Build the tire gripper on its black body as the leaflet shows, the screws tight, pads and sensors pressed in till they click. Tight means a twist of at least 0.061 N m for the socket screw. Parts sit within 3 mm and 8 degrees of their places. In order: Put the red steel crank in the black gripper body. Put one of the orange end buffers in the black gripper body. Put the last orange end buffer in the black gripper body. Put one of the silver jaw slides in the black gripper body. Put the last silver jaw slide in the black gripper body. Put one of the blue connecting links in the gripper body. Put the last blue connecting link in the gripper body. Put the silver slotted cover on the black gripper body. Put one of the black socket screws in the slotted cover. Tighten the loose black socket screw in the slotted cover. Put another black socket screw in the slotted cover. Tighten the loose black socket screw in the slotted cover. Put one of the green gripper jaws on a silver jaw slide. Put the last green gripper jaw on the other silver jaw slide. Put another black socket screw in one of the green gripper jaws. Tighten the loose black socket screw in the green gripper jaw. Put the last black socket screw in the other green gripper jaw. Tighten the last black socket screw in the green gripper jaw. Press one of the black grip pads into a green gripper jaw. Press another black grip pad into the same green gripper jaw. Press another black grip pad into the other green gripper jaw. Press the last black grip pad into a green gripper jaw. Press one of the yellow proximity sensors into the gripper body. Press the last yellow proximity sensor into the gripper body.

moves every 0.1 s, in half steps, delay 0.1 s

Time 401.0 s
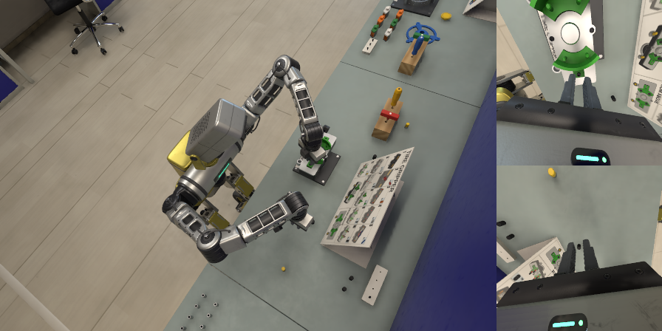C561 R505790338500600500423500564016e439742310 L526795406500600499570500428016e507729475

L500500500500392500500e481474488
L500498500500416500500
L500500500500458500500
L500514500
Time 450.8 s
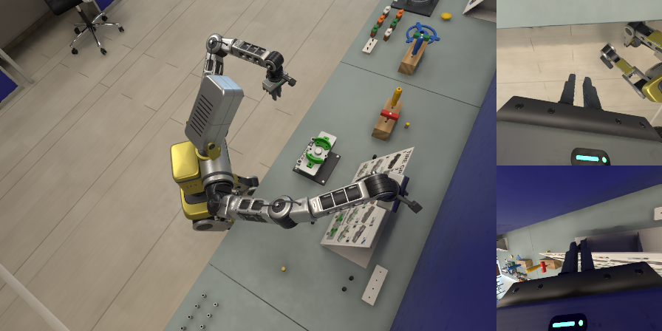C561 R591751347555581518461544419007e497739337 L496785486499600500424500435016e437738526

R474508638488466514500
R459516668482456516500
R438524698478446517500
R410536721472436517500
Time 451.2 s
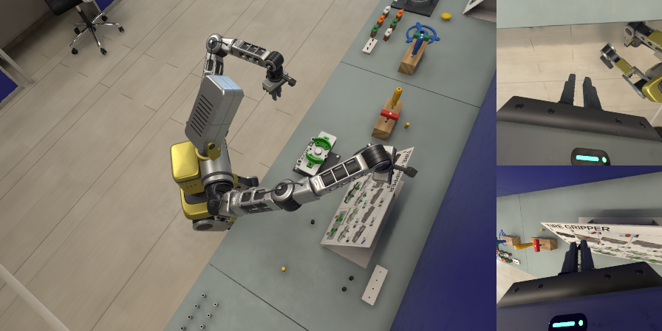C561 R584753379541589522482531407007e500738355 L496785486499600500424500435016e437738526

R381548728467430517500
R368554705465432513500
R377550659471442507500
R402540609479456503500
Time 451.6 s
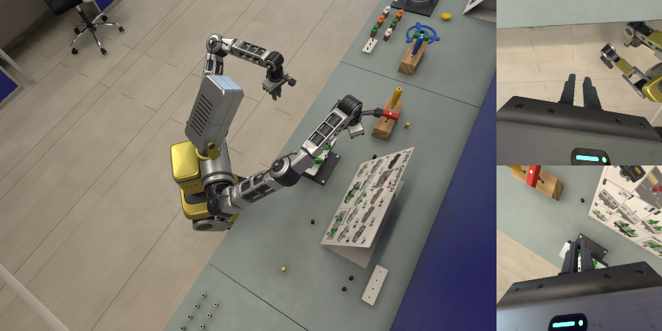C561 R559764424522597514527508404007e498737373 L496785486499600500424500435016e437738526

R432528568486472502500e494508529
R462514535493486501500
hold
R500500500
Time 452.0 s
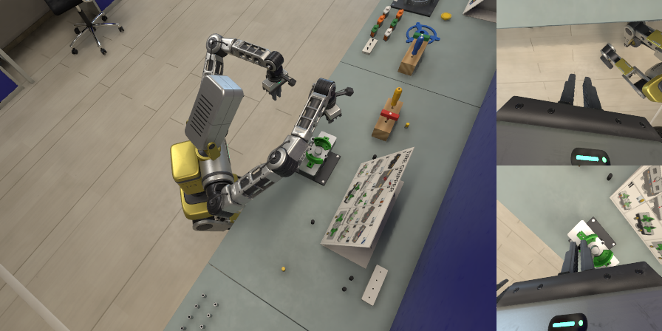C561 R547769437519598508544499410007e497738377 L496785486499600500424500435016e437738526

hold
hold
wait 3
R501498499
hold
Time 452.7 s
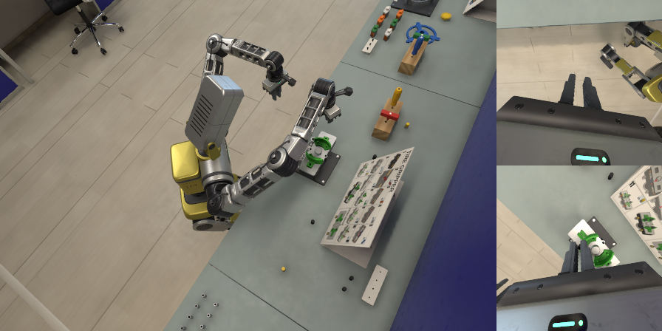C561 R547769437519598509544500410007e497738377 L496785486499600500424500435016e437738526

hold
R499532501500498500500
R499566501
R501582501
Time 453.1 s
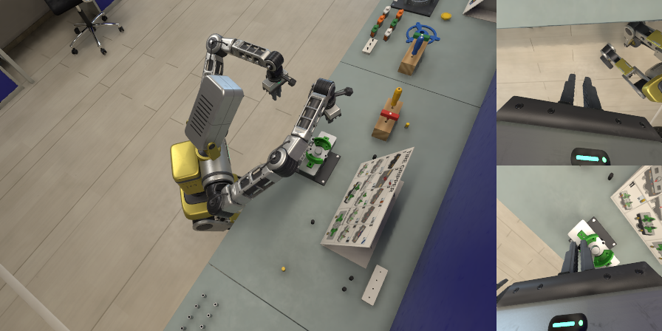C561 R547773437519598509545500411007e499740374 L496785486499600500424500435016e437738526

R501576501
R499568501
R499560499
R501544499
